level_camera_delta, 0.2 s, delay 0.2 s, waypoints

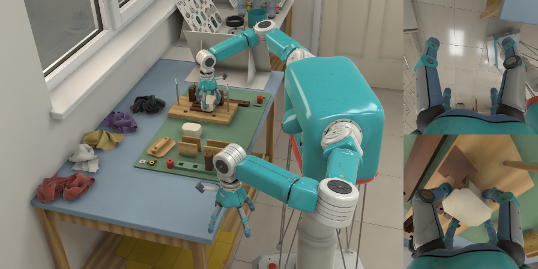R -36 1147 1919, 0 100 0, -34 0 -94, 79, tips 0 -52 123, 35 0 123, 0 41 123, -36 0 123. L 29 1005 1024, 0 100 0, -54 0 84, 126, tips 0 73 123, 73 0 123, 0 -73 123, -73 0 123. Base. Camera 1224, -3 57 82, 100 6 0

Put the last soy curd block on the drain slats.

R500501500500501500529t500489500i523500500m500517500r477500500 L500499500500500500500 B500500500
